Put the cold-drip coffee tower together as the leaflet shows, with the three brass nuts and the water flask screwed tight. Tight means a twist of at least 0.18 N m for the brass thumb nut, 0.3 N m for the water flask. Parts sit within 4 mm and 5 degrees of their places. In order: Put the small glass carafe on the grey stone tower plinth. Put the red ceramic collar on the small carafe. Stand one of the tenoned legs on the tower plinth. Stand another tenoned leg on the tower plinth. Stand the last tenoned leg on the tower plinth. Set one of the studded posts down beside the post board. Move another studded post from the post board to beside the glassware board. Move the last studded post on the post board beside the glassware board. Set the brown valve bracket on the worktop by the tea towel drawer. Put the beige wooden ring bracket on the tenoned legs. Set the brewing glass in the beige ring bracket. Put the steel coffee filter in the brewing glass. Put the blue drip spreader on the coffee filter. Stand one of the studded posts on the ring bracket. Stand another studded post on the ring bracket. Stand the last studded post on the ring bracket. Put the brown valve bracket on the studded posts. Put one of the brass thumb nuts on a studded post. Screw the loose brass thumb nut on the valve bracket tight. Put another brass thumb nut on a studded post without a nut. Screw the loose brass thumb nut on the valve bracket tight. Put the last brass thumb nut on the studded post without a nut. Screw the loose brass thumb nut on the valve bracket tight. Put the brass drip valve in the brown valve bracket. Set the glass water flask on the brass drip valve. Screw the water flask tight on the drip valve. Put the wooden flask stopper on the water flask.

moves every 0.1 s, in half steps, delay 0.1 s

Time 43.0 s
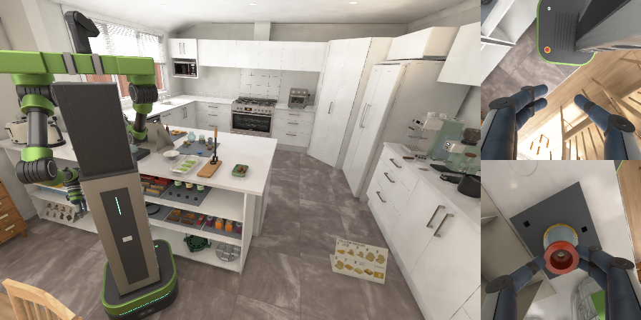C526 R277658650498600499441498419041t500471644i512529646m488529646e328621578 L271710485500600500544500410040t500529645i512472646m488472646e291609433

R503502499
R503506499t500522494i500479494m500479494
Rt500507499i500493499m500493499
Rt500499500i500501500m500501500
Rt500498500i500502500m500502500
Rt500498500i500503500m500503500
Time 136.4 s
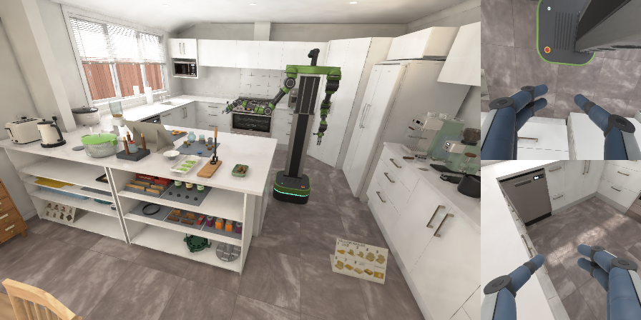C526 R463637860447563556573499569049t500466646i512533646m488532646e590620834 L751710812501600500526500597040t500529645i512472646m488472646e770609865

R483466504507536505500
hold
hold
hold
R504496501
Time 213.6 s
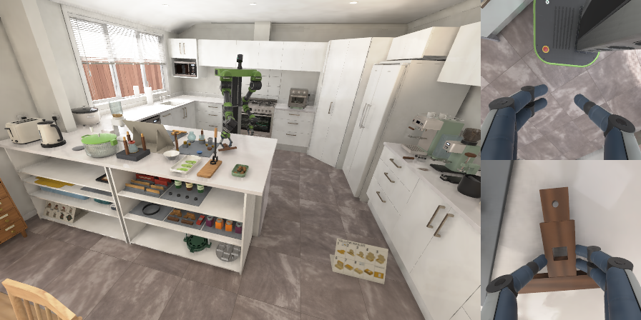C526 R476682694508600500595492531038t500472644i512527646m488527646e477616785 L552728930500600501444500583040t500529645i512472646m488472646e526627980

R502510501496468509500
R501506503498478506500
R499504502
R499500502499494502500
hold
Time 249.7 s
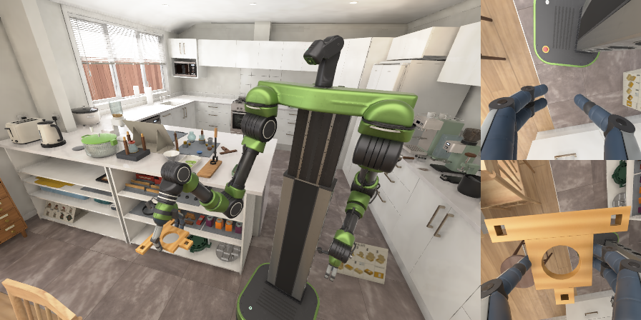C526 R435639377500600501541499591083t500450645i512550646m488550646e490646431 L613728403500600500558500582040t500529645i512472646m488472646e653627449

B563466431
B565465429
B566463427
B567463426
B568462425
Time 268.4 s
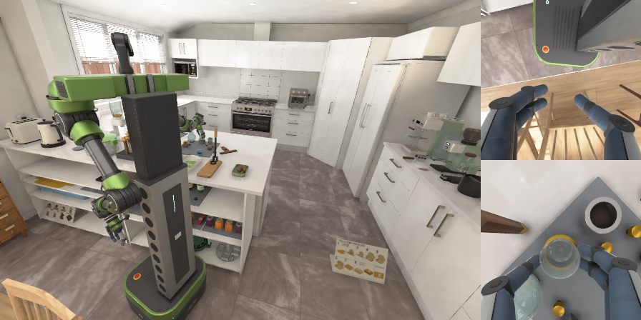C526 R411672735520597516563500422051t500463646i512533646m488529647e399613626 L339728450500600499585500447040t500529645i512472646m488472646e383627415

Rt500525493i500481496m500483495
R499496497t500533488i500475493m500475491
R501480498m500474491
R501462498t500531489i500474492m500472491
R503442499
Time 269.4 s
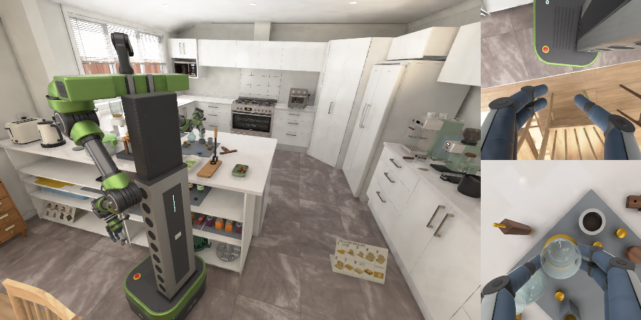C526 R411659735520597517563500422045t500468644i512531646m488529647e399613626 L339728450500600499585500447040t500529645i512472646m488472646e383627415

hold
hold
hold
R491466494500498500500
R483434489500494500500
R464402482
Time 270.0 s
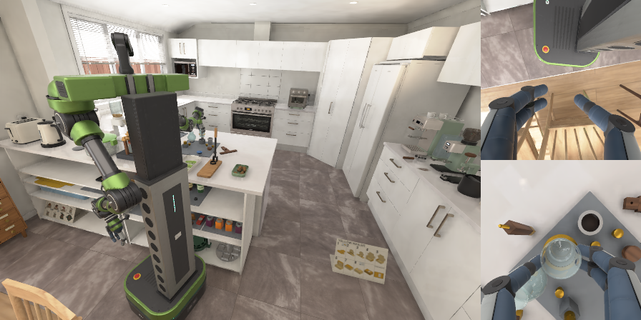C526 R411657735520597516563500422045t500468644i512531646m488529647e399612627 L339728450500600499585500447040t500529645i512472646m488472646e383627415

R446388472500492500500
R426386464
R411390458498494499500
R399398456498494499500
R392404453
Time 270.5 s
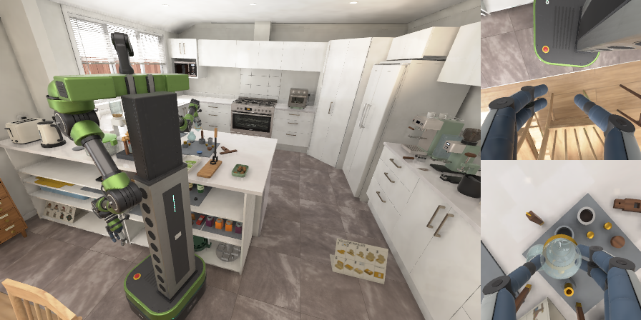C526 R401637730520596518566500425045t500468644i512531646m488529647e395613626 L339728450500600499585500447040t500529645i512472646m488472646e383627415

R390410452498496499500
R389416448498496499500
R390420441498494499500
R389424437
R388428434500494500500
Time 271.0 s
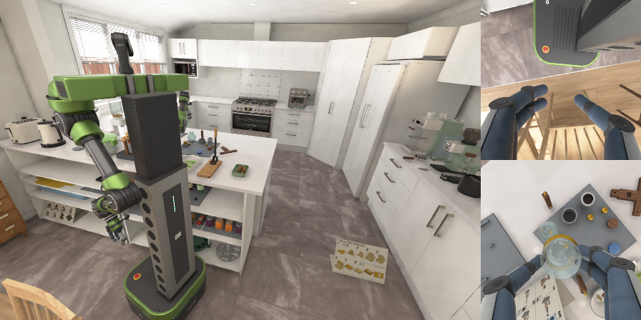C526 R380620722519597518569499427045t500468644i512531646m488529647e384613627 L339728450500600499585500447040t500529645i512472646m488472646e383627415

R385432431500494500500
R383436430499494502500
R382440428497492501500
R383446426497492501500
R384452424498492499500
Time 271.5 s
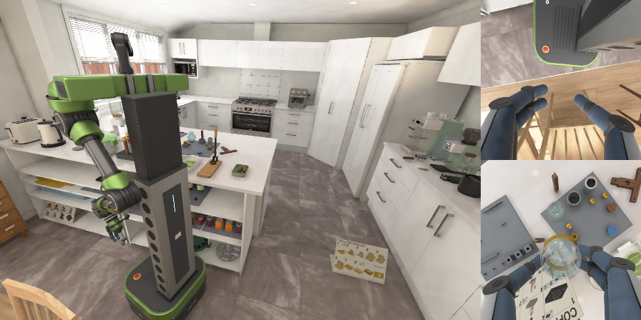C526 R357608709518597518572499430045t500468644i512531646m488529647e372613625 L339728450500600499585500447040t500529645i512472646m488472646e383627415

R385456420500492500500
R386462418500490500500
R382468417500488500500
R381476414498488499500
R377480413498488499500
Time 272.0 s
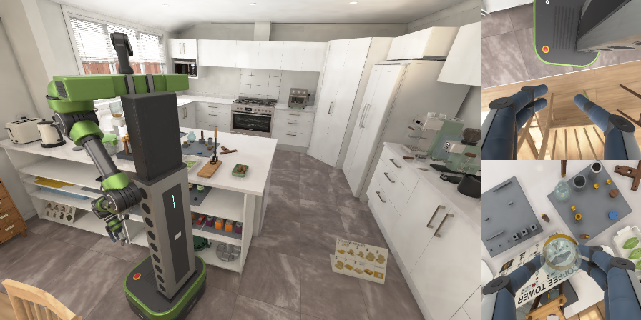C526 R334600695518597519576499435045t500468644i512531646m488529647e359612622 L339728450500600499585500447040t500529645i512472646m488472646e383627415

R376486410500488500500
R377494408500486500500
R382502406500486500500
R387510406500486500500
R389516407499484502500
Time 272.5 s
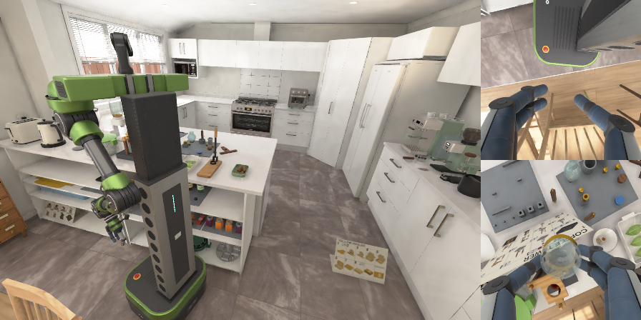C526 R310598678516597520581498442045t500468644i512531646m488529647e344612614 L339728450500600499585500447040t500529645i512472646m488472646e383627415

R391526405497484501500
R394534404497482501500
R400550409498480499500
R409566415500480500500
R424584427500480500500
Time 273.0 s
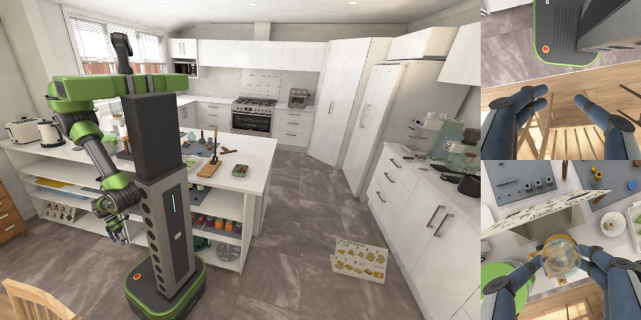C526 R289603661514597521587498451045t500468644i512531646m488528647e334616602 L339728450500600499585500447040t500529645i512472646m488472646e383627415

R438592439500482500500
R459586458499484502500
R476570473
R490548487499492502500
R496532494
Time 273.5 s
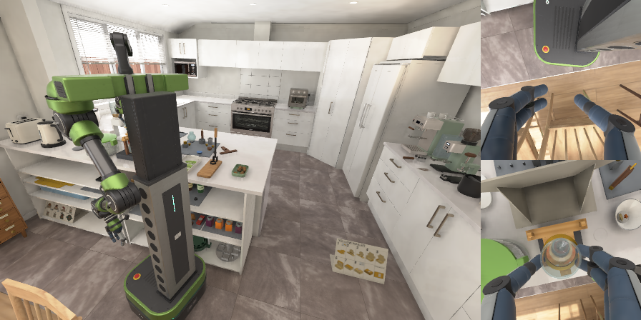C526 R276620650512597522592498462045t500468644i512530646m488528647e335625592 L339728450500600500585500447040t500529645i512472646m488472646e383627415

R499518497t500530490i500473491m500473490
R501512498
hold
hold
hold
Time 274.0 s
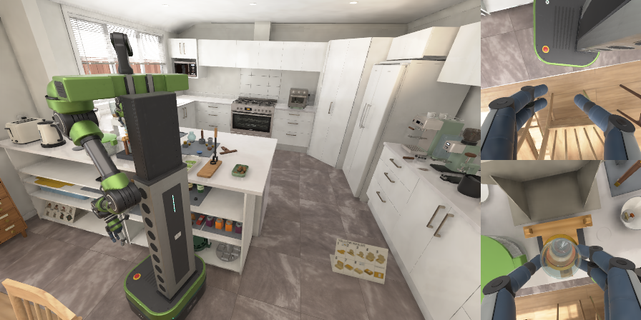C526 R276625649511597522593498464045t500468645i512530646m488528647e336627590 L339728450500600499585500447040t500529645i512472646m488472646e383627415

hold
hold
hold
R504498500
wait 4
R503508497
R506520496
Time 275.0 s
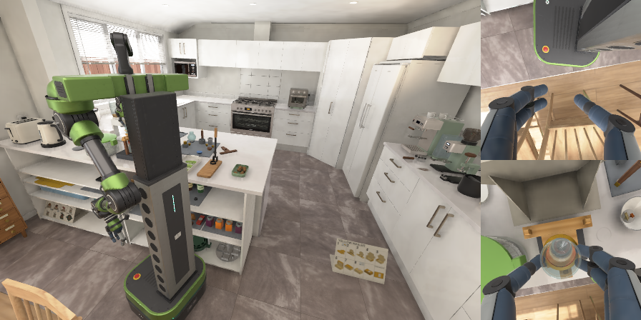C526 R276625650511597522593498464045t500468645i512530646m488528647e337627590 L339728450500600499585500447040t500529645i512472646m488472646e383627415

R506530496
R503534497
R501538496
R501542496
R501542496
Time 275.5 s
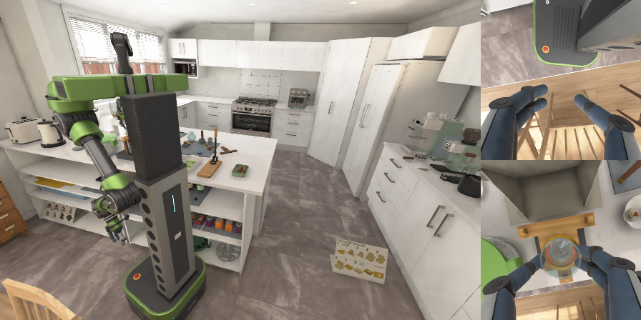C526 R276631649511597522593498464045t500468645i512530646m488528647e339630588 L339728450500600499585500447040t500529645i512472646m488472646e383627415

R501540496
R501534498
R501526498
hold
hold
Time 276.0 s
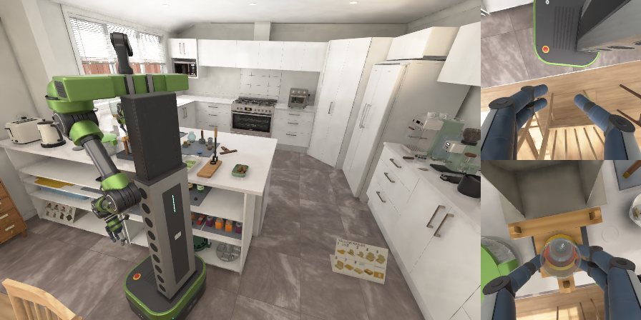C526 R276638649511597522593498464044t500468645i512530646m488528646e342633586 L339728450500600499585500447040t500529645i512472646m488472646e383627415

hold
R503502499t500523494i500479494m500479494
Rt500508499i500493499m500493499
Rt500499500i500501500m500501500
Rt500498500i500502500m500502500
Rt500498500i500503500m500503500
Rt500497500i500504500m500504500
Rt500488500i500512500m500514500
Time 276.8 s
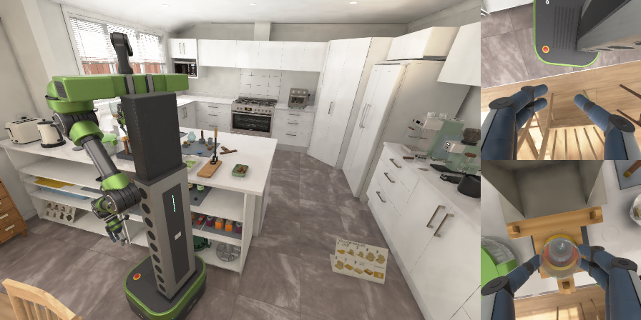C526 R276639649511597522593498464050t500464645i512533646m488531647e342634586 L339728450500600500585500447040t500529645i512472646m488472646e383627415

Rt500486500i500514500m500516500
Rt500491500
Ri500505500
hold
hold
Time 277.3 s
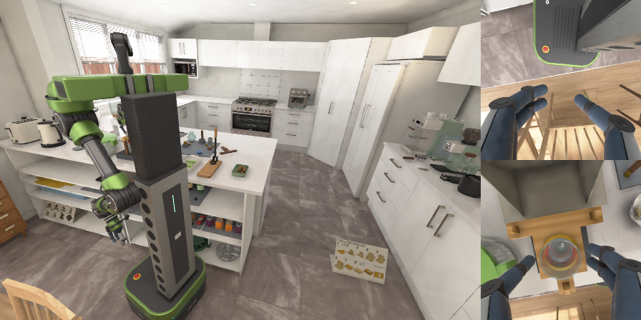C526 R276639649511597522593498464078t500452645i512547646m488547647e342634586 L339728450500600500585500447040t500529645i512472646m488472646e383627415

R501492498
R501466498
R504432500t500497501i500503500m500503500
R519402507501508498500
R540388518501516498500t500498500m500502500
R570392534501522498500
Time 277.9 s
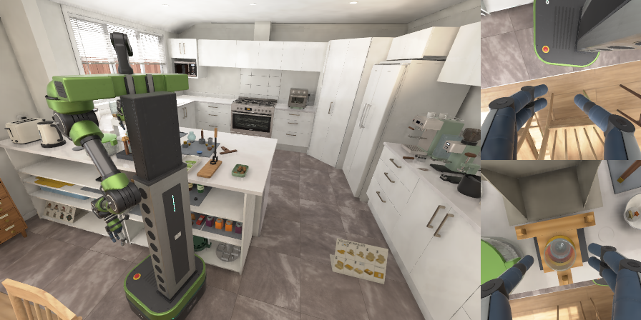C526 R277629650511597523593498462083t500449646i512549647m488550647e339631588 L339728450500600500585500447040t500529645i512472646m488472646e383627415

R595408548500522500500
R617428557500522500500
R628446561500520500500
R635460566500518500500
R636474569500516500500
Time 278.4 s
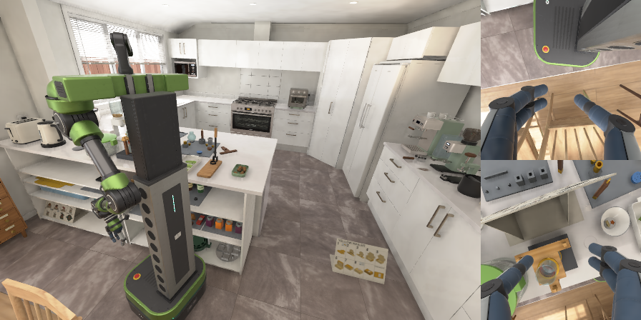C526 R297614659514597521586498449084t500449645i512550646m488550647e341625598 L339728450500600500585500447040t500529645i512472646m488472646e383627415

R636484569500516500500
R637492567503514499500
R637500567502514501500
R637506567503514499500
R635514571500514500500
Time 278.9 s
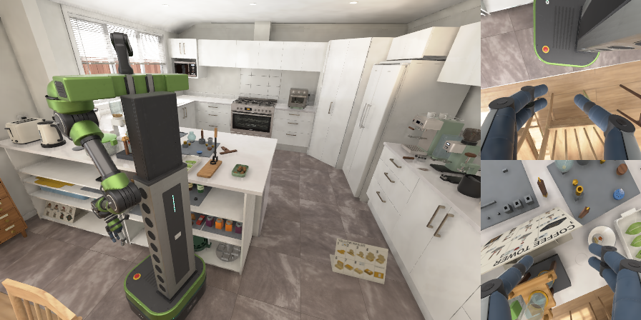C526 R323612673516597520581499441084t500449645i512550646m488550647e353626606 L339728450500600499585500447040t500529645i512472646m488472646e383627415

R635518573500514500500
R634524570500512500500
R633526567500512500500
R633530566501510498500
R631534565503510499500
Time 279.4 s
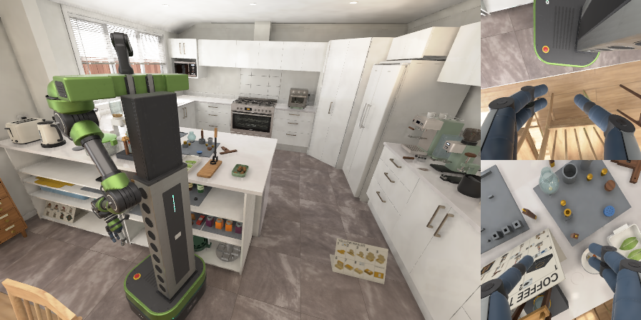C526 R349616687517597518575499434084t500449645i512550646m488550647e367627612 L339728450500600499585500447040t500529645i512472646m488472646e383627415

R631538567503510499500
R631540567502510501500
R631544567500510500500
R631548565500508500500
R630552562502508501500
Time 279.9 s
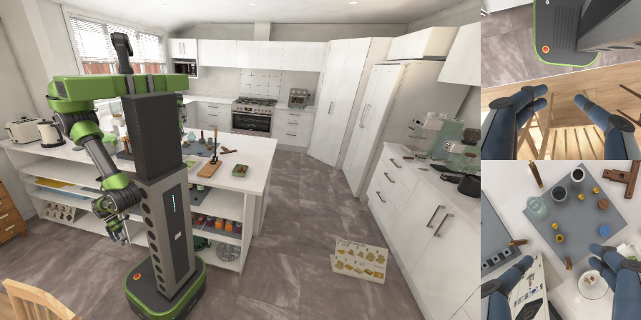C526 R375624700519597517571498429084t500449645i512550646m488550647e381627614 L339728450500600499585500447040t500529645i512472646m488472646e383627415

R630556562503506499500
R626560563503506499500
R623562564503506499500
R621564565502506501500
R621564565502506501500
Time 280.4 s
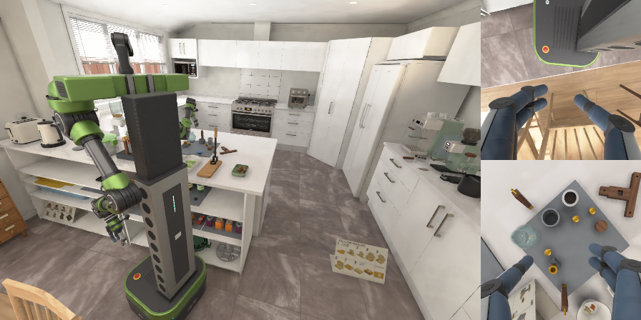C526 R400636713520597516568499426084t500449645i512550646m488550647e393625617 L339728450500600499585500447040t500529645i512472646m488472646e383627415

R621568563
R619570562503504499500
R615576558503504499500
R604578552503506499500
R581572540
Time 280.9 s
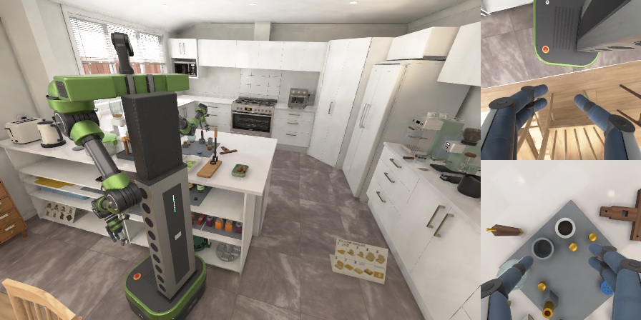C526 R423650726520597515565499424084t500449645i512550646m488550647e404618621 L340728450500600499585500447040t500529645i512472646m488472646e383627415

R556560526504504500500
R531542514
R517526505503502499500
R508514501503502499500
hold
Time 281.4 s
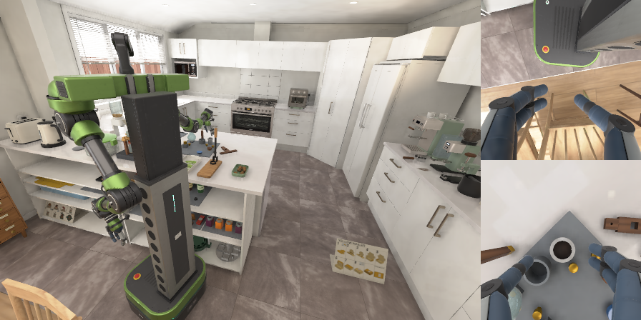C526 R433660730520597516563500423084t500449645i512550646m488550647e409612624 L340728450500600499585500447040t500529645i512472646m488472646e383627415

R501504498
hold
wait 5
R497498497
hold
hold
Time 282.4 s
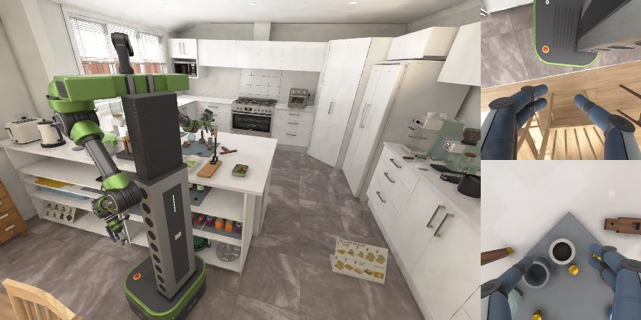C526 R433661730521596517563500422084t500449645i512550646m488550647e409613624 L339728450500600499585500447040t500529645i512472646m488472646e383627415

R497498497
hold
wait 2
R503518497
R505538498499502502500
R505556498
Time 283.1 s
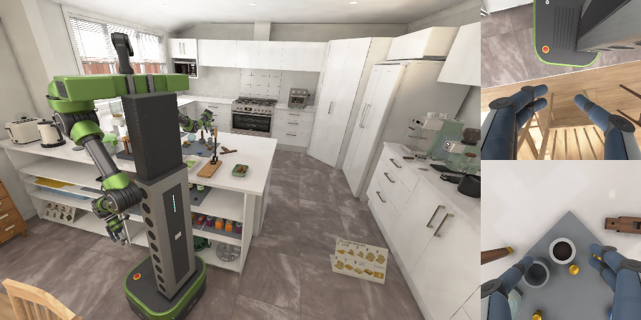C526 R433662730521596517563500422084t500449645i512550646m488550647e409613624 L339728450500600499585500447040t500529645i512472646m488472646e383627415

R503560497
R501556496500500500500
R500546496
R499530497
R499514497
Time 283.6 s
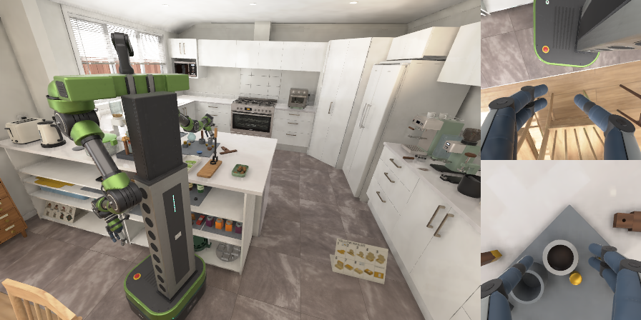C526 R433673730520597516562500422084t500449645i512550646m488550647e410612624 L340728450500600499585500447040t500529645i512472646m488472646e383627415

hold
Rt500505500i500496500m500496500
Rt500506500i500495500
Rt500506500i500495500m500495500
Rt500505500i500495500m500495500
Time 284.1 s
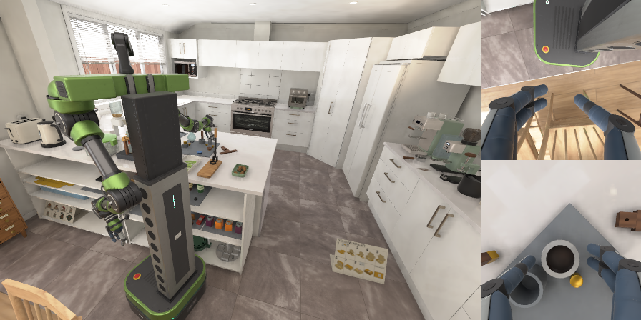C526 R433675730520597516562500422076t500454645i512546646m488547647e410612624 L339728450500600499585500447040t500529645i512472646m488472646e383627415

Rt500505500i500495500m500495500
Rt500505500i500495500m500495500
Rt500505500i500495500m500495500
Rt500505500i500495500m500495500
Rt500505500i500495500m500495500
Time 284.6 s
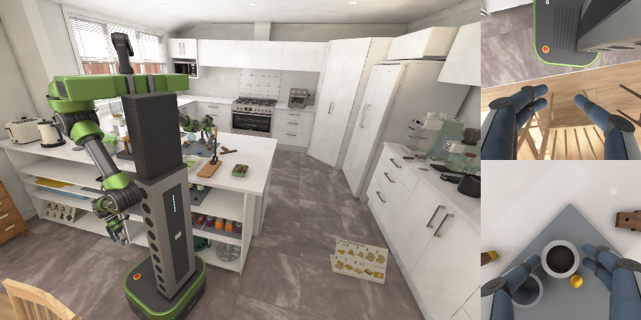C526 R433675730520597516562500422061t500461645i512539646m488539647e410612624 L339728450500600499585500447040t500529645i512472646m488472646e383627415

Rt500505500i500495500m500495500
Rt500505500i500495500m500495500
Rt500505500i500495500m500495500
Rt500500501i500495500m500495500
Rt500506499m500495499
Rt500519495i500487497m500487497
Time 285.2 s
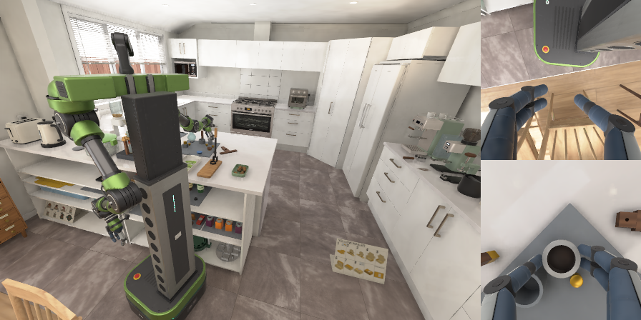C526 R433675730520597516562500422050t500466646i512533647m488533647e410612624 L339728450500600499585500447040t500529645i512472646m488472646e383627415

Rt500531488i500479494m500478494
Rt500532488i500476493m500475493
Rt500532488i500474493m500473492
hold
Rt500531488i500474492
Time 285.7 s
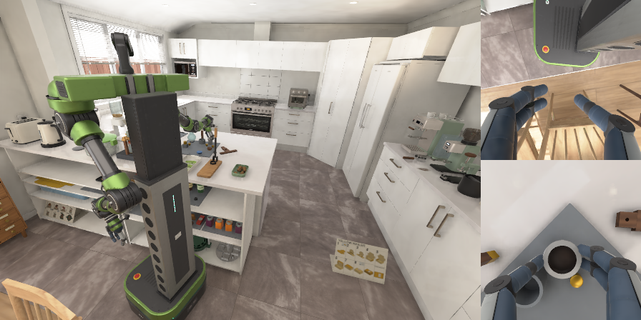C526 R433675730520597516562500422046t500470644i512532646m488533647e410612624 L339728450500600499585500447040t500529645i512472646m488472646e383627415

R499494497
R499482497
R497466497
R497456497
R497454497
R500464496
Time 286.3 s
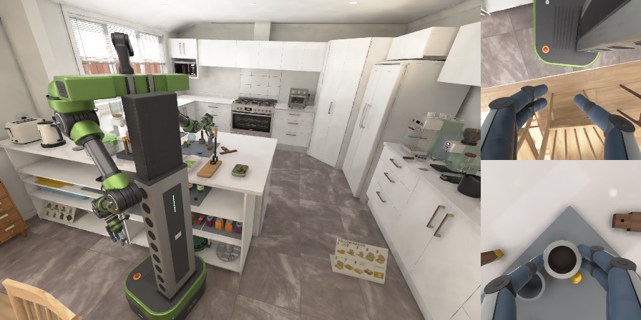C526 R433670730520597516562500422046t500470644i512532646m488533647e410613624 L340728450500600499585500447040t500529645i512472646m488472646e383627415

hold
hold
R499496497
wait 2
R491468496500498500500
R479438494500496500500
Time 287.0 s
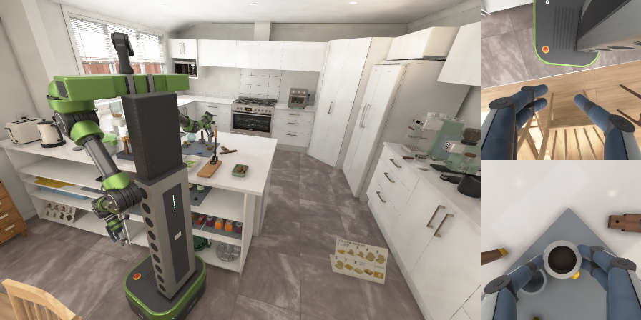C526 R433667730520597516562500422046t500470644i512532646m488533647e409613624 L340728450500600499585500447040t500529645i512472646m488472646e383627415

R460406486500494500500
R442392479500494500500
R425388472500494500500
R412390467498494499500
R401396463
